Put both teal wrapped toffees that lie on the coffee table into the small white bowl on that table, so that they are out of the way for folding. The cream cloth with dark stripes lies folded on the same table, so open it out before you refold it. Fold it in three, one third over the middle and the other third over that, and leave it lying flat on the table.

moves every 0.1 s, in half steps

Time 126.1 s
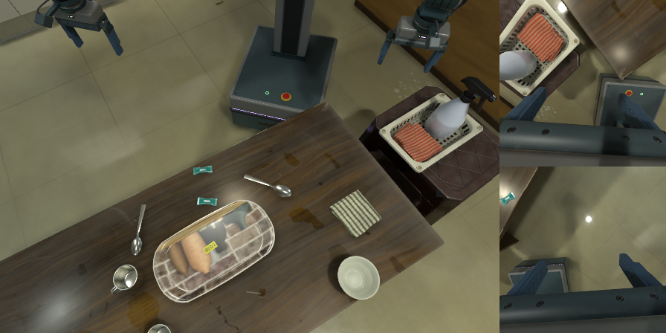C564 R392650410500600500404500527110e423612493 L596663402500600500404500527110e630618486

R501498503 L499498502
L485494490498506503500
L459486472496518507500
L432478450494528513500
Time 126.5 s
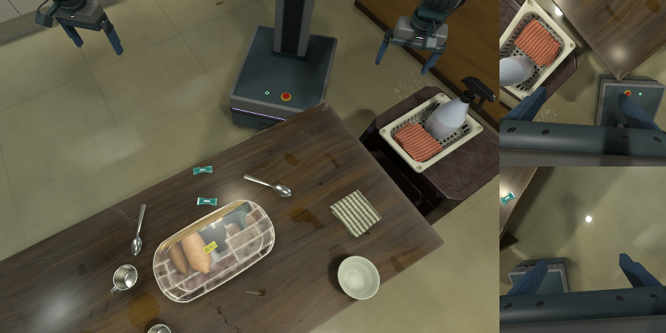C564 R392649410500600500404500528110e423612493 L592662399498600499405498533110e628619484

L412474437492536516500
L403472429491540518500
L397470428490542520500
L397468428490542520500
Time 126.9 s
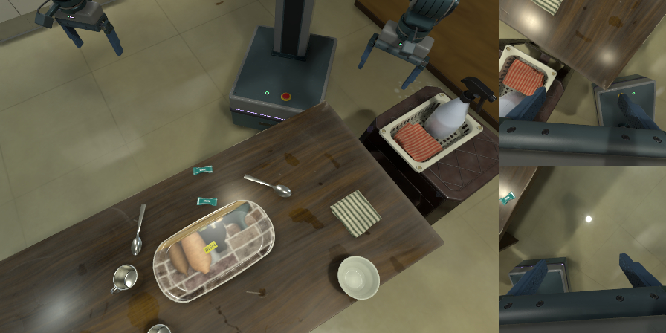C564 R392650410500600500404500527110e423612493 L576658387486599496416491554110e614623475

L396468429490542520500
L394466435488542519500
L390464442488542519492
L385462451489540517500
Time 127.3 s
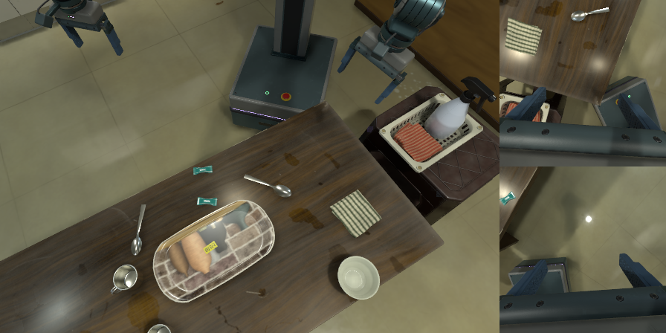C564 R392650410500600500404500527110e423612493 L558653376475597495433486573110e599624464

L378460461491538518486
L373458469492538516500
L371454475492538516490
L372454478492536516500
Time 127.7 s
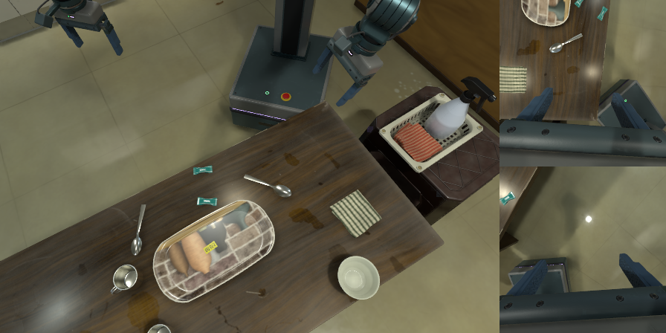C564 R392650410500600500404500527110e423612493 L536646370465594498453484587090e582622456

L371454480492536516494
L372454481491536518500
R502496501 L372452481491536518494
L372454481491536518500
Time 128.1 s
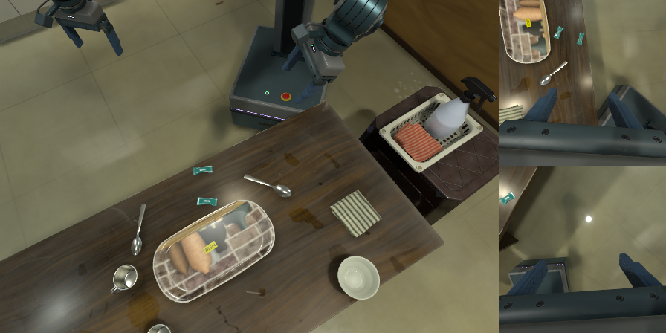C564 R392650410500600500404500527110e423612493 L514639367455590502474485595078e565617450

L371454480492536516494
L371454480492536516500
L372452481492536516494
L372452481491536518500
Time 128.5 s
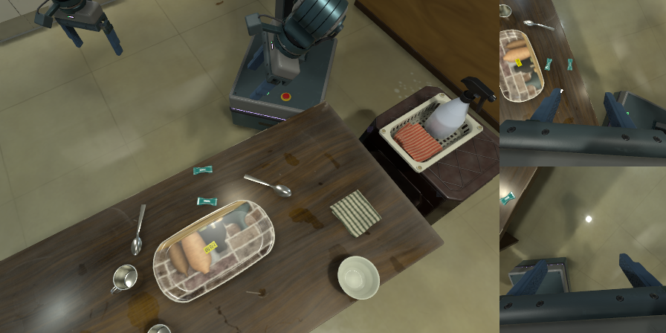C564 R392650410500600500404500527110e423612493 L492632363448585508496488599066e551609442

L372452481489536517494
L372454481489536517500
L372454481492536516494
L377454481492534516500
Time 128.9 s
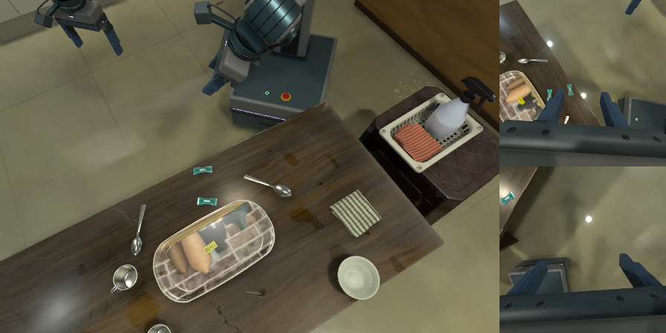C564 R392650410500600500404500527110e423612493 L470624359443581516519494598054e540597433

L381454482492532516500
L401462485493528515500
L428470490494520510500
L458482495496512507500
